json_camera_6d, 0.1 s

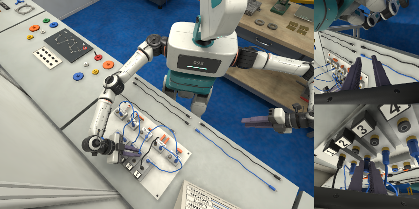R -102 253 823, 64 35 68, -5 -87 49, 14. L 449 93 797, -60 15 78, 67 62 40, 28. Base. Camera 1767, 0 -49 -87
{"right": {"position": [-0.102, 0.253, 0.823], "rotation": [-0.765, 0.347, 0.542, -0.046, -0.869, 0.492], "gripper": 0.014}, "left": {"position": [0.449, 0.093, 0.797], "rotation": [0.426, -0.772, 0.472, 0.674, 0.618, 0.405], "gripper": 0.028}, "base": [0.000, 0.000, 0.000]}

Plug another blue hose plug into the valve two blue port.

{"right": {"position": [-0.102, 0.255, 0.829], "rotation": [-0.769, 0.343, 0.539, -0.046, -0.871, 0.489], "gripper": 0.000}, "left": {"position": [0.449, 0.094, 0.797], "rotation": [0.426, -0.773, 0.471, 0.674, 0.618, 0.405], "gripper": 0.027}, "base": [0.000, 0.000, 0.000]}
